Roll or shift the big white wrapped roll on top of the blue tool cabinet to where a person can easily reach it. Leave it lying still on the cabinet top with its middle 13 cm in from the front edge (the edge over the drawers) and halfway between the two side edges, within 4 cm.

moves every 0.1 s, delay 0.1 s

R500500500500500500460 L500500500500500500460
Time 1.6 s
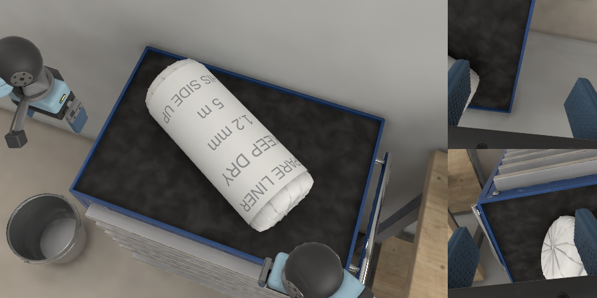C566 R529696269500600500406500535094e591665192 L418688349500600500406500535094e329651304

R502502503501502502460 L501503504500499498460
R505506507502504504460 L503507510501498495460
R509510512504506507460 L506513517501496492460
R512514518506509511460 L509518525501495489460
R514517521506511512460 L511522529502494487468
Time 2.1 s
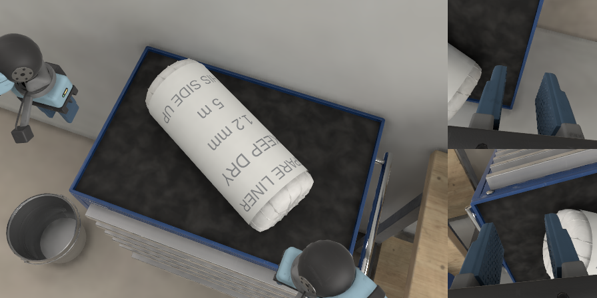C566 R533701275489599506411487543023e593669189 L421693356512599501405511530012e329656305

R515518521506511512477 L511522530502494486500
R514517521507511513500 L510522530502494486500
R514517522507511513500 L510522531502494486500
R514517522507511512500 L510521530503494486500
R513517521507511512500 L510521529503493486500
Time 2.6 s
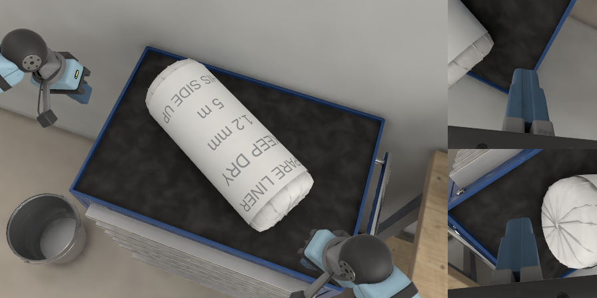C566 R540709285471593521426464557000e593676185 L426704371534594507408532520000e332665306

R512515520507511512500 L510520528502493486500
R512514520507511512500 L511519527502494485500
R510514519507511513500e500511494 L511517525502494485500
R508513518507511513500 L510516522502493486500
R507511516507511512500 L510514519503493486500
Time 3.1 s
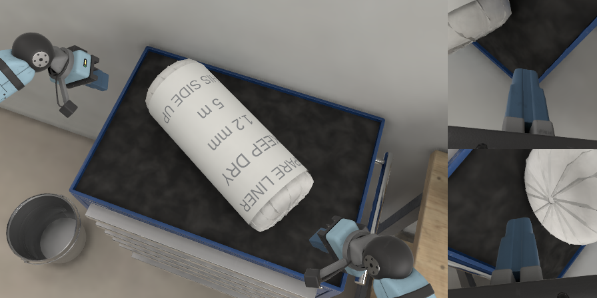C566 R547718298455579542453439564000e593685182 L432715387559579516419558510000e337679307

R505509514507511512500 L509512516503494486500
R503507511507510511500 L507508513502494487500
R501505508506509510500 L506506509502495489500
R499504505504507508500 L505504505501496492500
R499502504503505505500 L504502502501497494500
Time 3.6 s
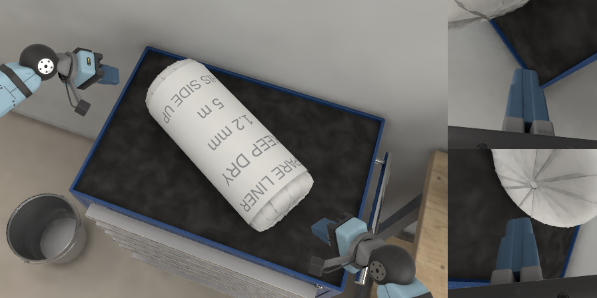C566 R548722303450564558478426563000e593691179 L436720394572564525433574505000e338688306

R499501502502503503500 L502501501501498496500
hold
hold
hold
R497504503 L506504500
R494508507 L513508500e510499502
